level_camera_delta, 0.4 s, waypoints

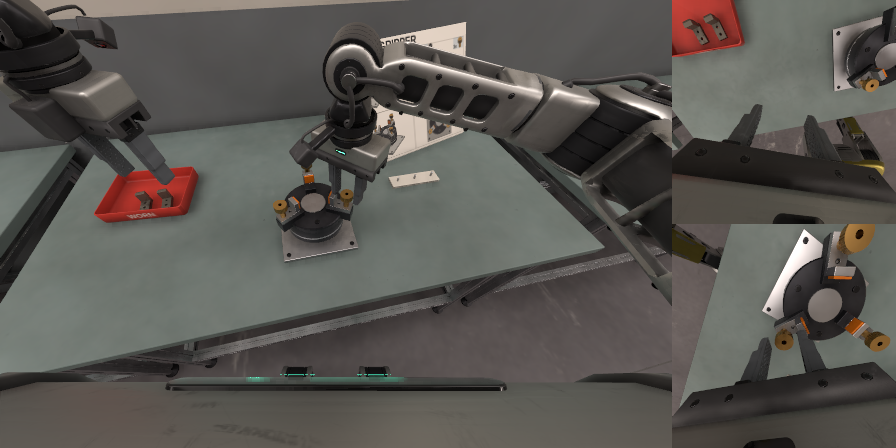R 21 311 291, 1 100 1, -83 0 56, 38. L -277 219 247, 0 100 0, 97 0 -24, 60. Base. Head 0 55. Camera 1308, 0 82 57, 100 0 0

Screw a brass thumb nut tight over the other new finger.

R500500500500501500462 B500500500
